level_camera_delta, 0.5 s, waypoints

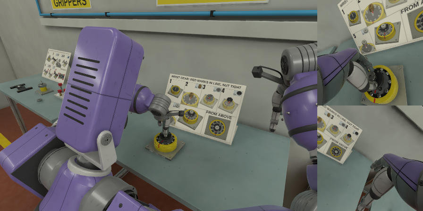R 345 294 460, 0 100 0, 59 0 81, 96, tips 15 -12 123, 21 106 124, 4 106 125, -13 107 122. L 23 511 699, 1 100 -1, -7 -1 -100, 27, tips 16 -25 124, 24 -67 125, 6 -67 125, -10 -41 60. Base. Camera 1463, -1 47 88, 100 2 0

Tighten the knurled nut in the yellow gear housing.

R500499500500500500500t500500500 L499499501501488501481t500483496i499509498m500508497r500500500 B500500500
